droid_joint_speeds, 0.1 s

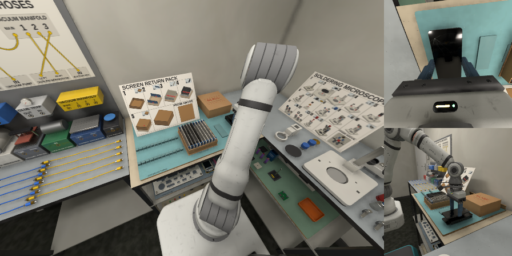R joints 46 26 102 0 52 -46, 423 -378 70, 0 0 -100, 0 100 0, 67. Torso joints 380. Base. Head -23 46. Camera -2 119 612, 64 -27 -72, -39 -92 0

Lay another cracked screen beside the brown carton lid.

[0.00, -0.04, -0.03, 0.00, 0.07, 0.00, 0.44, 0.001, 0.000, 0.000, 0.00, 0.00, 0.00]
